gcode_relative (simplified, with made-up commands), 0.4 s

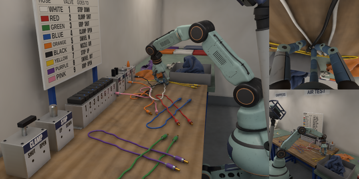R 448 -339 17, -21 -31 -93, 77 -64 3, 20, tips 0 -34 147, 8 6 146, -9 4 147. Base. Camera 179 1203 461, 28 -91 -30, -96 -29 -1

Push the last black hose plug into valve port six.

G91 G1 X-5.7 Y-14.2 Z0.0 A0.0 B0.0 C0.0 S20.7
M100 (index) 8.8 1.9 3.3
M100 (middle) 0.4 0.4 -0.3
